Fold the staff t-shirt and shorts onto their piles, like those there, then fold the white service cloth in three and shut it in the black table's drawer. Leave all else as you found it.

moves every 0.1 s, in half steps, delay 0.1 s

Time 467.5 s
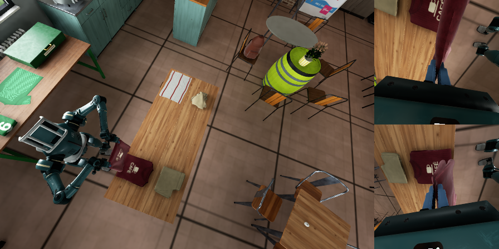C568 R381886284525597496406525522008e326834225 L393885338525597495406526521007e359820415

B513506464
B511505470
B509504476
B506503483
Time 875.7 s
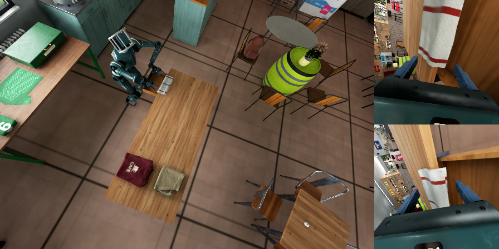C568 R465981559580552471452586519091e414895529 L487981617580551470452586517090e463926701

R531516489500502500500e506506509 L531516489
R531516489 L531514489
R527512491 L525512490
R518508495 L519508493
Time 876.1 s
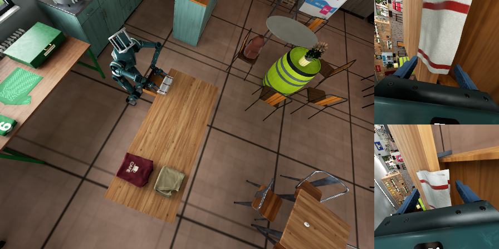C568 R472985556580551470452586519091e416896532 L494984615581551470452586517090e463927699

R509502496 L509504496
hold
R500500500
hold
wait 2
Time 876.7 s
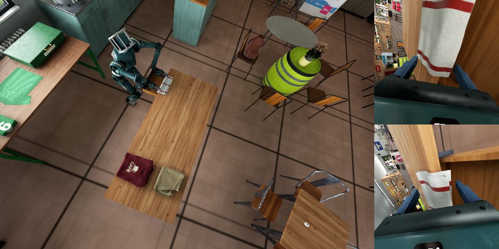C568 R473985556580551470452586519091e416897532 L495985614581551470452586517090e464928698

R501506498501498503500 L500506500499500502500
R502510497501498506500 L500512500501500503500
R505514496501498506500 L500516500503500507500
R508516495503498507500e494514487 L504518498503502507500
R512516496e494520484 L512516496501500506500
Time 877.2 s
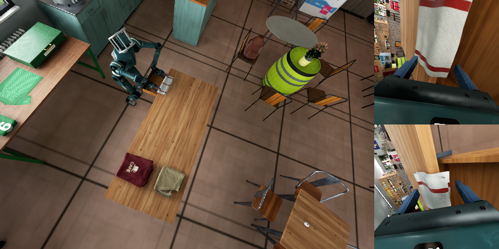C568 R474987555579554471450584519091e416897531 L495988614579553470450585518090e464928698

R516514494501500503500e496520488 L515514495
R519508493 L518506495
R517502492 L517502492
R515500495 L514500492
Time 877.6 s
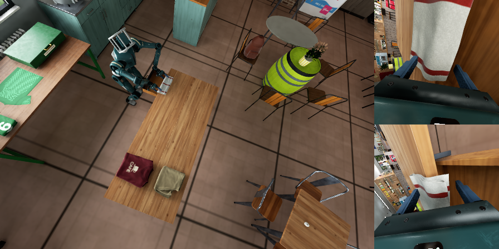C568 R477990554578556472447583520091e415901529 L498990613578555471448583519090e464928697

R511498498501500498503e495506492 L510498495500502500503
R506492499e495502492 L506494499499502497500
R501488498499500497493e501492503 L502488501499500497493
R497484501498500496500e504484509 L497484501499500497500
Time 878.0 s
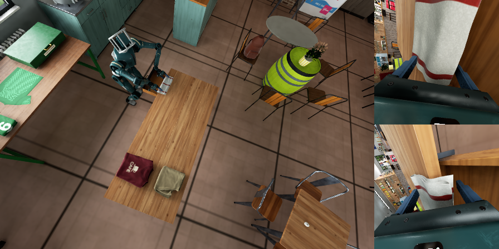C568 R480989553578556472448583520094e414901528 L501990612578555470449584519093e464928696

R493482503498500496494e504482512 L494482501498500496496
R490482505498500496500e504480512 L488482504498500496500
R484486506499500497495e502482508 L484484506499500497495
R482488505e500486504 L484486506
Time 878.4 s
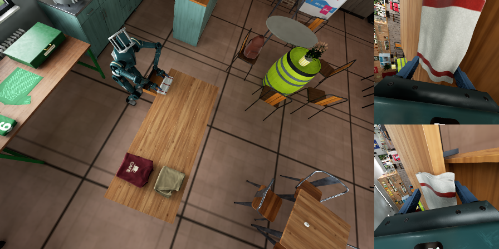C568 R478986554580553472450585519083e415897530 L499986612580552469451585518083e464927697

R482488505500500500494 L484488506499500497494
R484488506 L482488505
R484488506498500499496e493502488 L482490505500500500496
R487490506e492506486 L488488504
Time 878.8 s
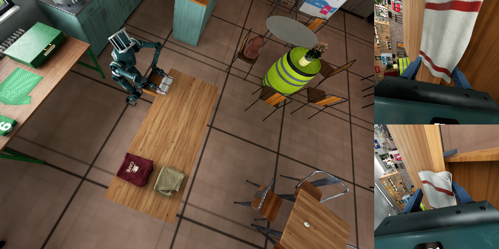C568 R475983555580553472451585519072e415894530 L496983614580551469452586518072e464927699

R492492502e493504488 L493492503
R500496500 L499496502
R506498499501500498495 L506500499500498500495
R509500496 L509500496
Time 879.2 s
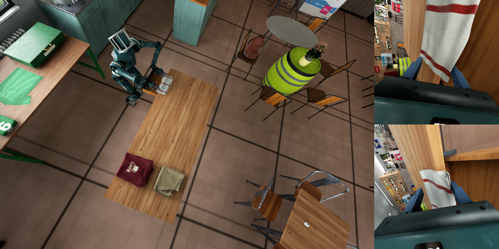C568 R473981556580552471451585518068e413895528 L494982614580551469452586518068e463926700

R512502496e505496510 L512500496499500497500
R515500495498500499500 L513500494
R513500494498500499497 L513502494500500500497
R510502495500500500507e503498507 L510502495500500500507
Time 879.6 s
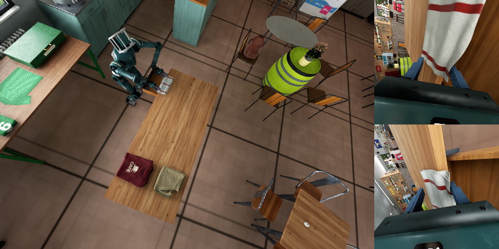C568 R475981555581552472452586519063e414895529 L496981613581550470453586517063e464926699

R507500497e503496507 L507500497
R506498499e503498507 L503500499
R504500498499500497500
R504500498
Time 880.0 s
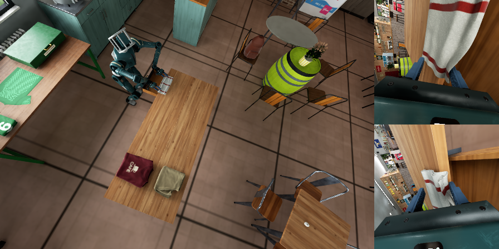C568 R476981554581552471452586518061e414894530 L498982613581550470453587517060e464926698

hold
hold
hold
R494498501501502503503 L491500504501500503503
R482498505501502506495e491504485 L477500509501500506495e500490507
